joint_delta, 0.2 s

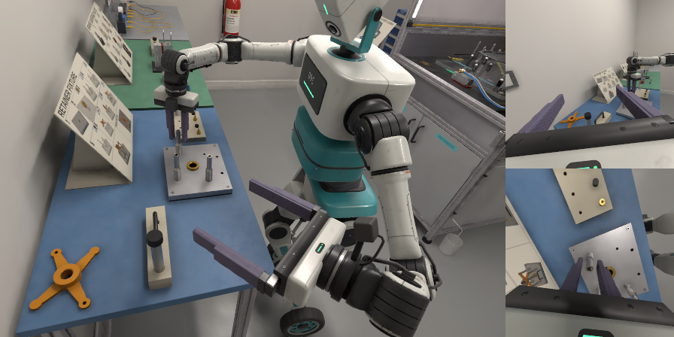R joints 80 24 -76 82 -101 98 167, 520 -116 101, 0 0 -100, -93 36 0, 34. L joints -13 47 60 106 -57 81 -45, 396 435 344, 73 -68 -7, -68 -73 2, 128. Torso joints 365. Base. Camera 446 761 709, -17 -75 -64, -99 13 11

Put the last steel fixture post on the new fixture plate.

R525500509500519522436500 B500500500
